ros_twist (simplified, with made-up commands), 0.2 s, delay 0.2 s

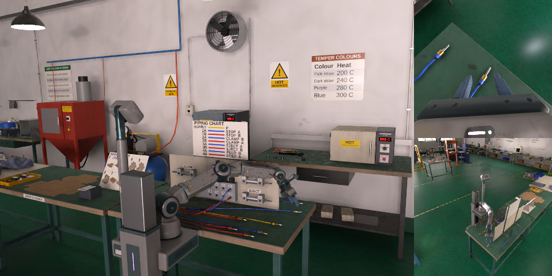R 696 -503 887, 36 -34 -87, -69 -73 0, 51. Base. Camera -1316 -1062 1625, 85 50 -16, 50 -87 -3

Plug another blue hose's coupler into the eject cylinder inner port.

twist: {linear: {x: 0.002, y: 0.002, z: -0.020}, angular: {x: 0.00, y: 0.00, z: 0.00}}
gripper: {position: 0.051}
cmd_vel: {linear: {x: 0.000, y: 0.000}, angular: {z: 0.00}}
